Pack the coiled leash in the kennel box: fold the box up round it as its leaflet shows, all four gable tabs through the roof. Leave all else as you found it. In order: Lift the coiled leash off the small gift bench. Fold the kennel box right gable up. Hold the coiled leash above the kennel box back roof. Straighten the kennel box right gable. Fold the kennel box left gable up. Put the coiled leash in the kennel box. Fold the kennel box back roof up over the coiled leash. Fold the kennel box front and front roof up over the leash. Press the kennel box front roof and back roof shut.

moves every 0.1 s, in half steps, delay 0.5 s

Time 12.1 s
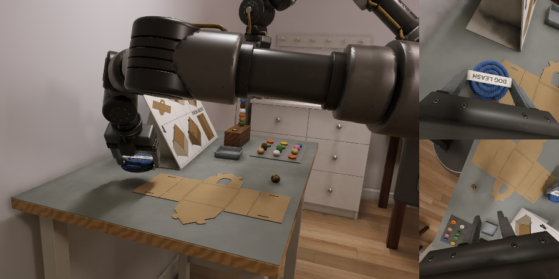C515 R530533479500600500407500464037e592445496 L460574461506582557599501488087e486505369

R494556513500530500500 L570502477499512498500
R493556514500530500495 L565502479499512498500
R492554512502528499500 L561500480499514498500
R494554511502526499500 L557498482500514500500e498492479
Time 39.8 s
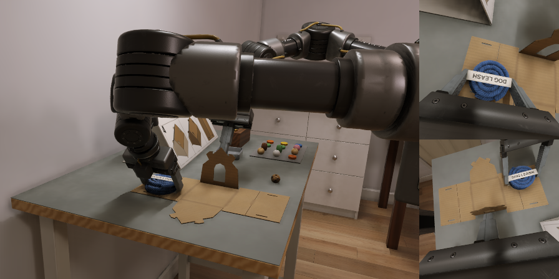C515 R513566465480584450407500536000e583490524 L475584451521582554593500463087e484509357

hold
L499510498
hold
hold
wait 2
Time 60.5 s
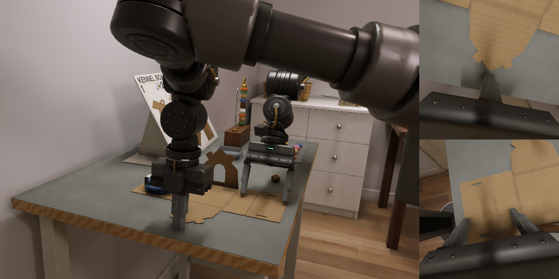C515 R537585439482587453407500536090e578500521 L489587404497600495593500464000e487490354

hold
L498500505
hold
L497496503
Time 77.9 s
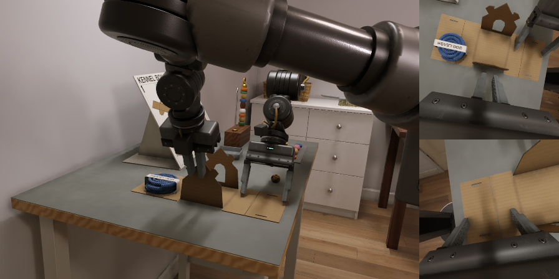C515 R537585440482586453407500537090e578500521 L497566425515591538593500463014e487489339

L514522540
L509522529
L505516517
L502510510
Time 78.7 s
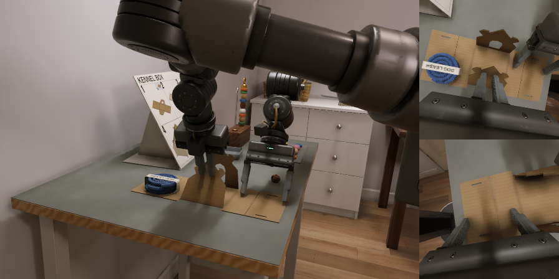C515 R537585440481586453407500537090e578500521 L503572441515592537593500463014e486491355

L487484473
L484482465
L483484462
L483488464
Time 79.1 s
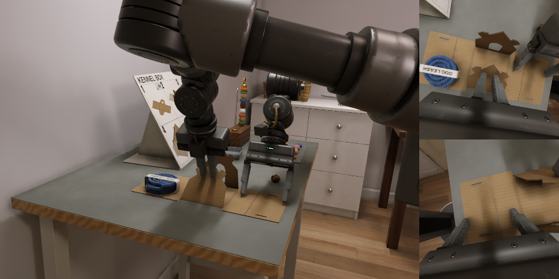C515 R537585440481586453407500537090e578500521 L504573442515591538593500463014e486492357

L486494469
L489496477
L492500484
L491500488
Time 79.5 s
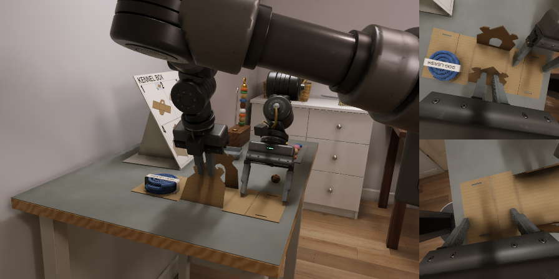C515 R537585440481586453407500537090e578500521 L501569436515591538593500463014e486490349

L492502490
L494502491
L494504491
L494502491
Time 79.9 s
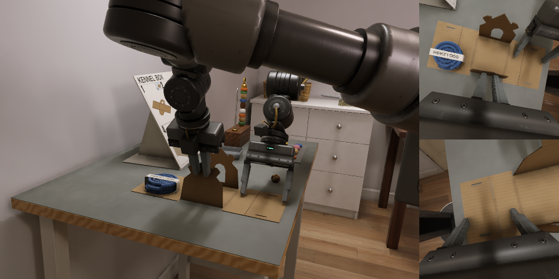C515 R537585440482586453407500537090e578500521 L499568431515591538593500463014e487490345

L493502492
L495502493
hold
L497502499
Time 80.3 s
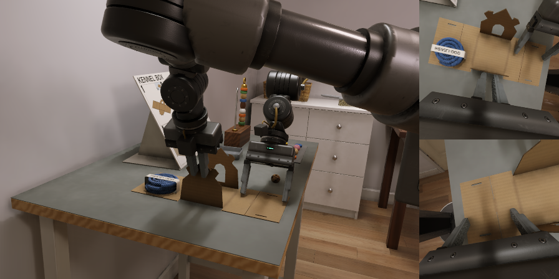C515 R537585440482586453407500537090e578500521 L498567429515591538593500463014e487490342

hold
hold
L503500514
L508502527e500492532
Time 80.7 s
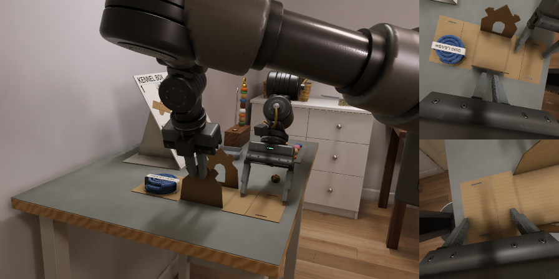C515 R537585440482586453407500537090e578500521 L498568427515591538593500463014e487490340

L515504544494500502500
L517510554489500504500
L519518559483500507500
L518530555480500508500
L517540549476500510500
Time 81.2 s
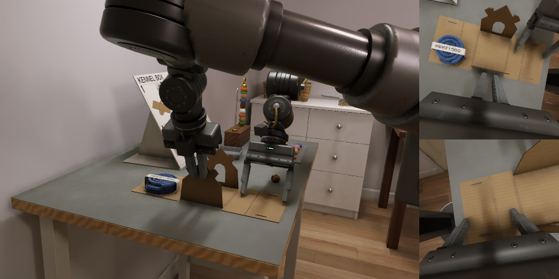C515 R537585440482587453407500537090e578500521 L499567429515591538593500463014e487490343

L516546541476500510500
L512548530478500509500
L509544522481500507500
L504540516485500506500e516508558
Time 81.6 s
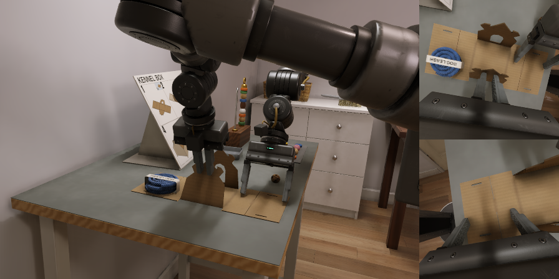C515 R537585440482586453407500537090e578500521 L503570440511595528593500463014e488487361

L502532510489500504500e515504544
L498522507
L499516503496500501500
L497510503
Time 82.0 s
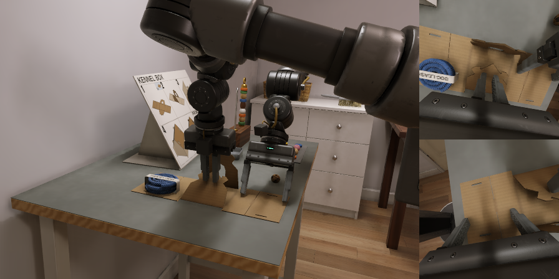C515 R537585440481586453407500537090e578500521 L505578446506599515593500463014e491488377

L498510501
hold
hold
hold
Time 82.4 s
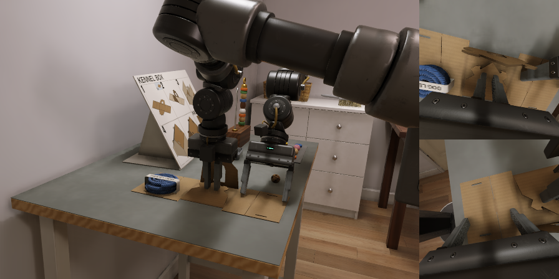C515 R537585440481586453407500537090e578500521 L506584448503600508593500463014e494490386

L498512501
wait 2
L497504499
L497496497502500499500
L495480493509500496500
L491462488515500494500
L487452479518500491500
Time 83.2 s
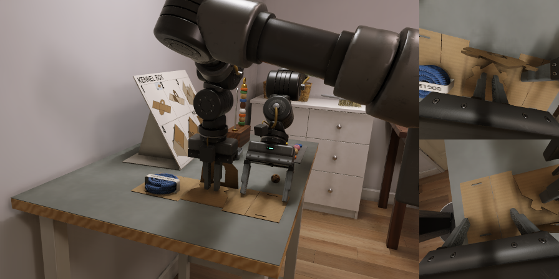C515 R537585440482586453407500537090e578500521 L506584448503600508593500463014e494490387

L485452472520500490500
L481456462524500490500
L477460453524500490500
L478470449524500490500
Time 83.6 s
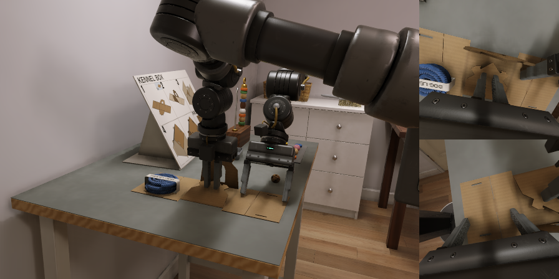C515 R537585440481586453407500537090e578500521 L506581447504599512593501463014e493489384

L481480452520500490500e494510397
L484490459512500493500
L486494469507500495500
L489500477
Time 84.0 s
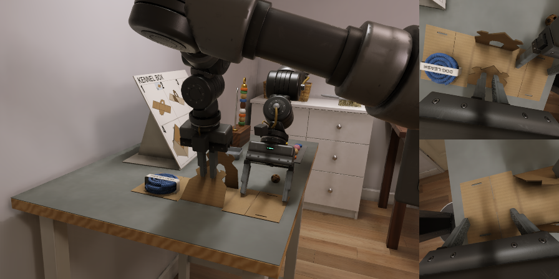C515 R537585440481586453407500537090e578500521 L502571439510595528593501463014e488487361

L488502481
L492502484
L493502488
L495504493
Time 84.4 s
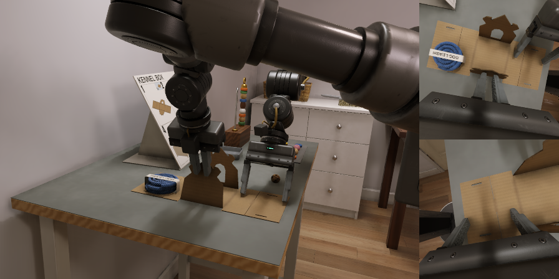C515 R537585440482587453407500537090e578500521 L500568432515592537593500463014e487489347

hold
hold
hold
L481502501498500501511
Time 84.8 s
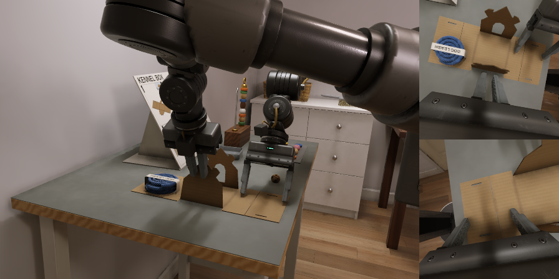C515 R537585440482586453407500537090e578500521 L498567428515591538593500463014e487490342

L464502501494500502525
L451504502493500503500
L450506505493500503540
L450508509493500503526
L448510516493500503529
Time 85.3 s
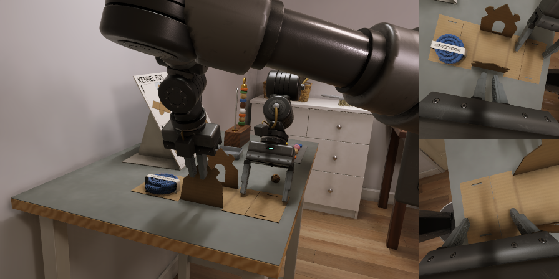C515 R537585440482586453407500537090e578500521 L498568427515591538593500463014e487490341

L450510526489500504500
L453512534485500506522e504484576
L453514538483500507500e508482587
L449514539483500507521
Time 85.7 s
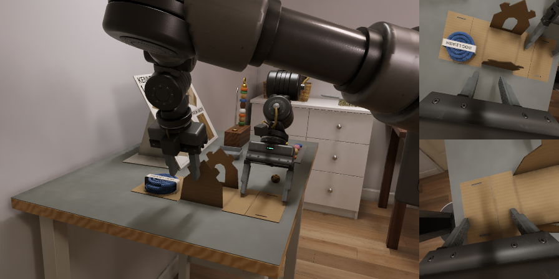C515 R537585440482586453407500537090e578500521 L489568428513593534593500463051e487489344

L450516537482500509500
L460516535482500509500
L479516539482500509500
L496512545481500507500
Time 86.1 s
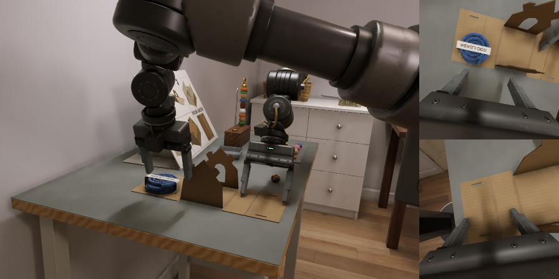C515 R537585440482586453407500537090e578500521 L480570433511596526593500463092e487488354

L510514548483500507500
L516516545483500507500
L513522533487500505500
L507522523491500504500
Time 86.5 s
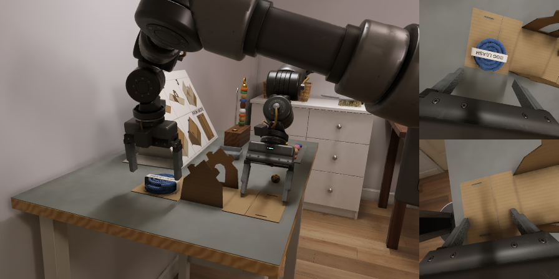C515 R537585440482586453407500537090e578500521 L472573440506599514593500462108e490486372

L501518508
hold
L498504501
hold
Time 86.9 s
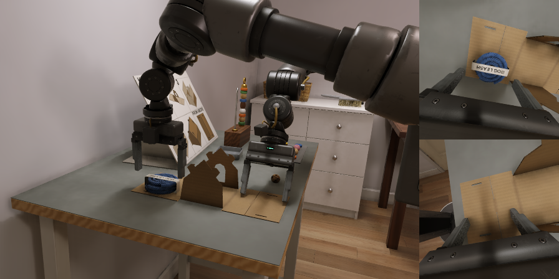C515 R537585440482586453407500537090e578500521 L474575449501600503593500462108e496487390

hold
L496514501
L496528501500500500496
L498532501
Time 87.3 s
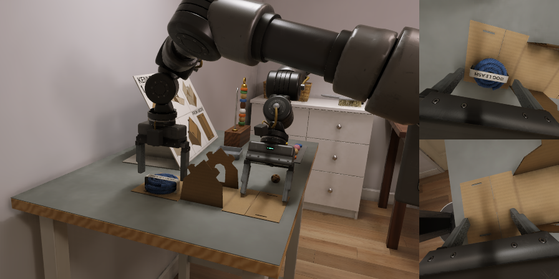C515 R537585440482586453407500537090e578500521 L475578450500600500593500462108e499489396

L498526501
L498514501
hold
hold
L498502501500500500479
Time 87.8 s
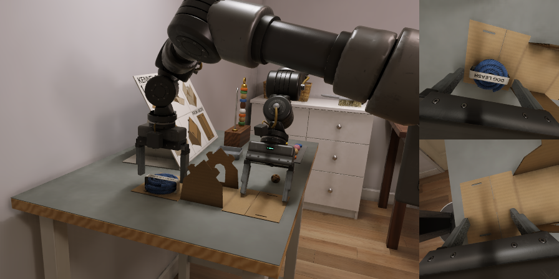C515 R537585440482586453407500537090e578500521 L475580451500600500593500462108e498491397

hold
hold
hold
hold
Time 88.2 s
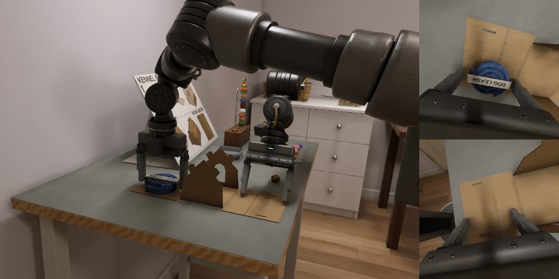C515 R537585440482586453407500537090e578500521 L475583451500600500593500462104e498493397

hold
L502494506
L509486512
L517484517
L521490515
L530496512
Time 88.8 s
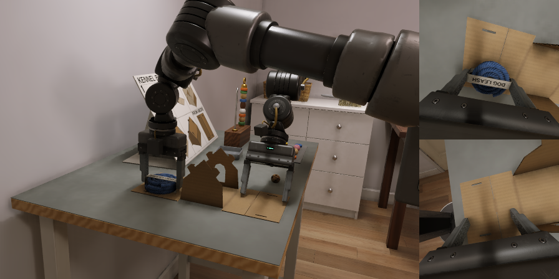C515 R537585440482586453407500537090e578500521 L475583451500600500593500462087e498493397

L537500507
L544500502
L543500496e497484488
L545500489e494488485
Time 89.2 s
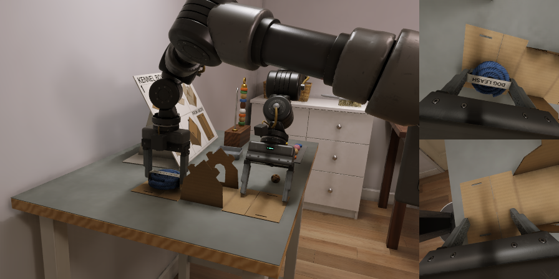C515 R537585440482586453407500537090e578500521 L478580453500600500593500462087e499491398

L545502484e493490481
L545502482
L544500481
L542502481
